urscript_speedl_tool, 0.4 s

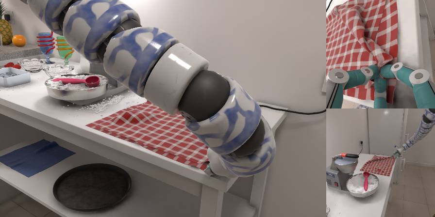R 148 384 654, -2 56 83, 27 80 -53, 2, tips 0 -10 144, 8 4 143, -7 4 143. Camera 406, 1 36 93, 100 -3 0

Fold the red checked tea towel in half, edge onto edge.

speedl(in_tool([0.018, -0.101, -0.052, -0.15, -0.01, -0.01]), a=5)
rq_move(201)
set_thumb([0.000, 0.000, 0.000])
set_index([0.000, 0.000, 0.000])
set_middle([0.000, 0.000, 0.000])
